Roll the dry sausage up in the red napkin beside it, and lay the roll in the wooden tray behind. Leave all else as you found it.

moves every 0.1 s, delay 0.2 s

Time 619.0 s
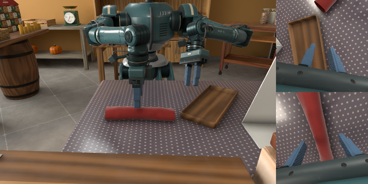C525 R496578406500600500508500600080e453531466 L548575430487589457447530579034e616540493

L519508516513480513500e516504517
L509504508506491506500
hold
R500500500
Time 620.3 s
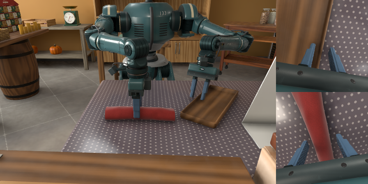C525 R496589405500600500508500600068e454536467 L555592435480594473420501560034e621549500

hold
hold
R500500500500500500460 L500501500500500500466
R500500500500500500460
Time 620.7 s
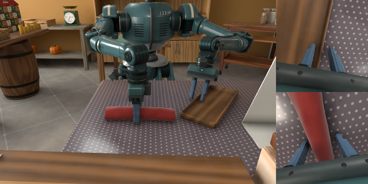C525 R496592405500600500508500600068e454538467 L555592435480594472420501560034e621549500

R500500500500500500460
R500500500500500500460
R500500500500500500460
R500500500500500500490
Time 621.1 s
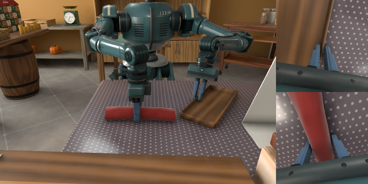C525 R496592405500600500508500600043e454538467 L555592435481594472420501560007e621549500

R500500500500500500490
R500500500500500500490
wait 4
R499482500
R498465501 L499499500
R495462504 L497492500
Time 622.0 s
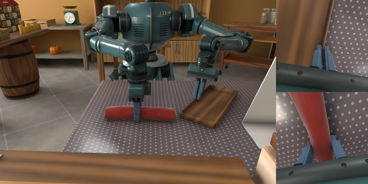C525 R496592405500600500508500600040e454538467 L555592435481594472420501559006e621549500

R490470509500499500500 L492484498
R483481516500497500500 L475483495500503500500
R478491521499495500500 L457489493499506500500
R475497525500495500500 L448495492499507500500
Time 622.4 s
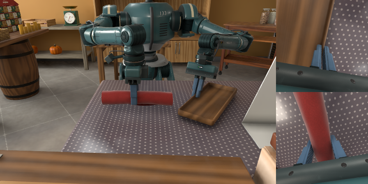C525 R492577408500600499506501600040e448531467 L552588434480594473420500560006e620548499

R474499528500495499500 L448498491499507500500e461497474
R474499529500495499500 L447499491499507500500e460497477
R473499528500495500500 L447498491499507500500e457496479
R473499528500495500500 L447498492499508500500
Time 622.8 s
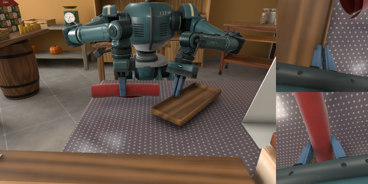C525 R481576419501600498499502600040e430533470 L530586431477594476427500568006e605547488

R473499528500495500500 L446499492499508500500
R474499527500495500500 L447499492499507500500
R475499526499495499500 L448499492499507500500
R473498527499495499500 L448499492499507500500
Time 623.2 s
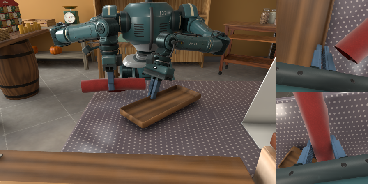C525 R470575431501600497491503600040e414534478 L506586427474594479436500576006e585546480

R471497527500495500500 L449499492499507500500
R472497526500495500500 L462502494499505500500
R474498527500495500500 L477507497499503500500
R475498528500495500500 L489511498
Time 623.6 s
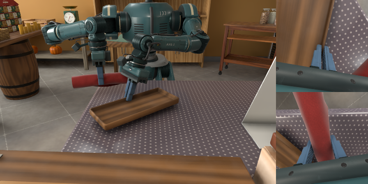C525 R458575443502600495483505598040e400534489 L484587424472594482444500583006e562543478

R474498527500495500500 L496512499
R473499527499495499500 L500508499
R473499527499495499500
R472499528500495500500
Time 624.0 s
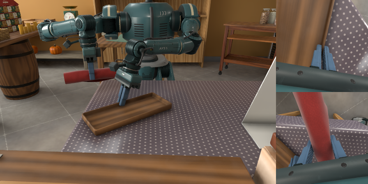C525 R446574455503600494476506597040e389533503 L479591423472594482446500584006e554544479

R475498524500496500500
R485499515500497500500
R495500505
hold
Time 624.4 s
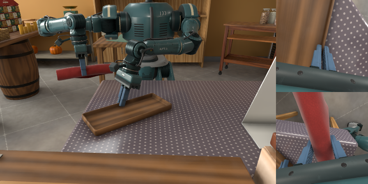C525 R435574466504600493469508595040e381530520 L479592423472594482446500584006e554544479

hold
hold
hold
L500500500500500500523
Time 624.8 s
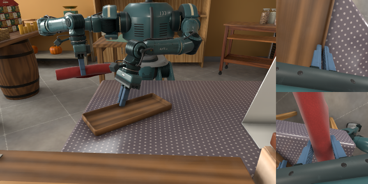C525 R435574466504600494469507595040e380530522 L480592423472594482446500584006e554544479

hold
hold
hold
hold
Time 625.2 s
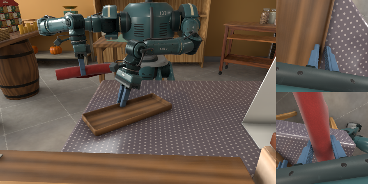C525 R435574466504600494469507595040e380530522 L480592423472594482446500584020e554544479

hold
L501497501
L505484504e511492497
R502499498 L512471507e521487495
R515499485499498500500 L524470510
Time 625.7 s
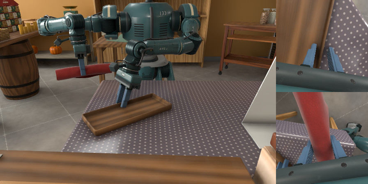C525 R435574466504600494469507595040e380530522 L480591423472594482446500584029e554544479

R528501470499497500500 L534477512
R534503462499496500500 L544486514
R535503461499496500500e525506454 L551490516
R535503462499496500500 L553492517e554504509
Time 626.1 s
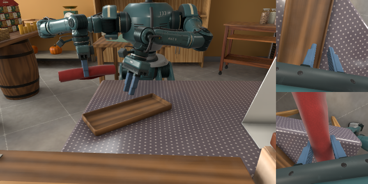C525 R441574459504600493466508594040e384532513 L489579427472594481445501584029e568541477

R535502463498496500500 L553492517e553501513
R534502465498495500500 L552492517e550500516
R533502465499495500500 L552492516e547501519
R533502463499496500500 L553491516e546498522
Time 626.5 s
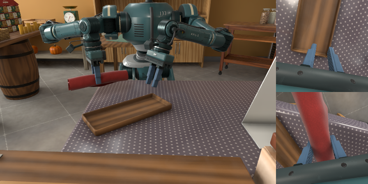C525 R456576443505600492461509591040e396534493 L512575435472594481445501584029e591542481

R534502463498496499500 L553490517
R533502463498496499500 L554490517
R532501464498496500500 L553490517
R533501463498495500500 L554490517
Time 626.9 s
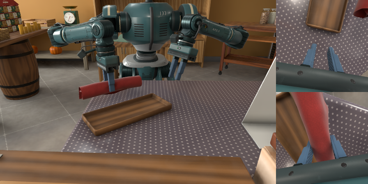C525 R471577427506599492454510588040e412535480 L535571442472594481445501584029e611541490

R533502463498495500500 L555491517
R534502463498496500500 L555492517
R532501466498496500500 L550492516
R520500479 L531494510
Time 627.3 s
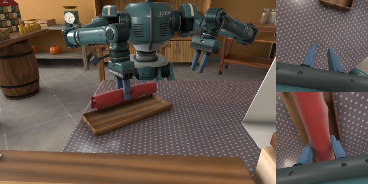C525 R486578411506599491448511585040e432534470 L559566449472594481446500584029e628540505

L510498504
hold
R498500500500500499500
R500500500
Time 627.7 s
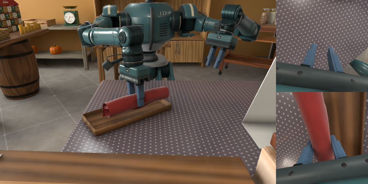C525 R495579401506599489445512583040e446532467 L572564453471594481446500584029e636538516

hold
hold
R500499500
hold
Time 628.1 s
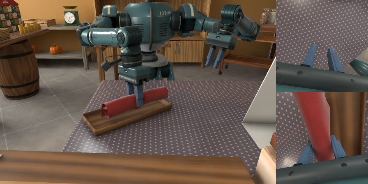C525 R494579401507599489446513583040e446532467 L572564454472594482446500584029e636538515

hold
hold
hold
hold
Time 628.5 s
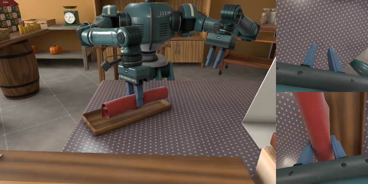C525 R494579401507599489446513583040e446532467 L572564453472594482446500584029e636538515

R499507500
R497514501501500500500
R494515506
R493512510
R492510513
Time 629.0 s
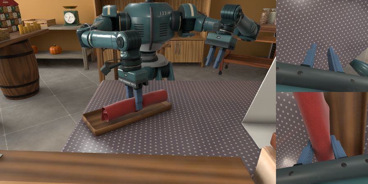C525 R493583402507599490446512583040e445534467 L572564453472594482446500584029e636538515

R491509514
R491509513
R492508511
R494507509
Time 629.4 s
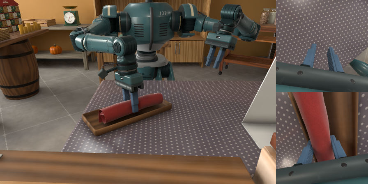C525 R490587407507599490446512583040e437537469 L572564453472594482446500584029e636538515

R496506507
R498504504
R499501501
hold
